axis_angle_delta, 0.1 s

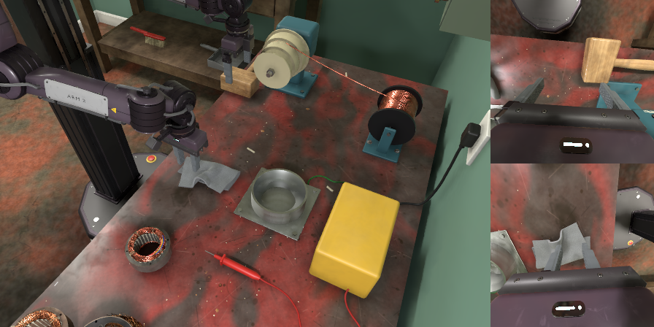R 419 -127 67, 0 0 -100, -100 7 0, 38. L 388 215 135, 0 0 -100, 0 100 0, 110. Camera 830 -595 762, -30 58 -76, 89 46 -1

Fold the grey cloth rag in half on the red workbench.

right position: -0.2 -0.1 -0.1; rotation: 0.09 0.06 -0.99 5.6; gripper: 4.0
left position: 0.0 0.0 0.0
